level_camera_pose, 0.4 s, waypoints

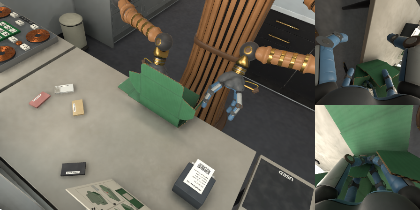R 42 849 737, -16 91 -39, 98 9 -19, 2, tips 0 -12 176, 9 -2 178, -2 10 179, -11 1 178. L 365 787 642, -31 83 -47, 43 -32 -85, 152, tips 0 86 179, 86 0 179, 0 -86 179, -93 -2 179. Base. Camera 871, 7 78 63, 100 -10 0
R511712434484591461598509481002t500500500i500500500m500500500r500500500 L591697411469583453543468415152t500500500i500500500m500500500r500500500 B500500500

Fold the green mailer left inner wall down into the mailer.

R510714434485591462598508481000t500518488i470502478m502468477r530499478 L584693418483579441554457427164t500505500i504500500m500495500r496501500
